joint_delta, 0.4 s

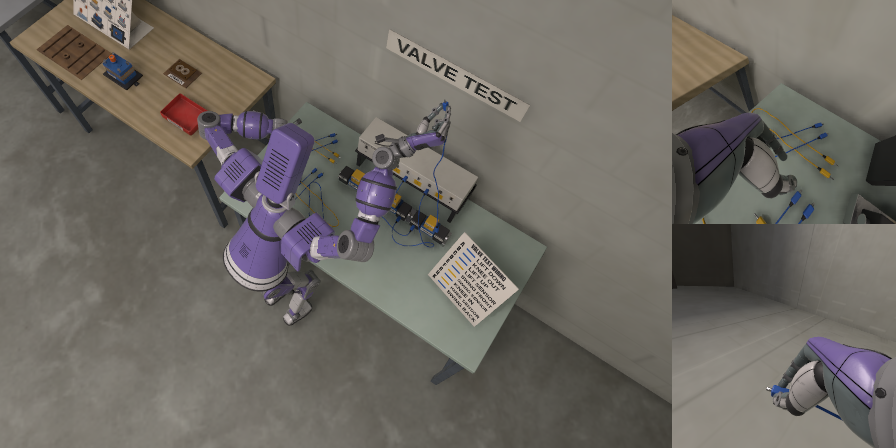R joints 11 141 47 79 -146 46 -15, 469 -304 1001, 86 28 42, 11 -92 37, 1, tips 16 35 124, 16 58 125, 7 45 62, -10 43 56. L joints 40 83 -35 130 54 -69 130, 420 298 182, 30 -54 -79, -38 -82 42, 13, tips 15 -27 124, 15 -67 125, 6 -43 74, -10 -40 66. Torso joints 494. Base. Camera -379 -754 2198, 29 29 -91, 75 -66 2

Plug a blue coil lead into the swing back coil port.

R500499500500500500500499t503522491i504478490m500500500r500500500 L500499500501499499501500t500500500i500500500m500499500r500500500 B515523483
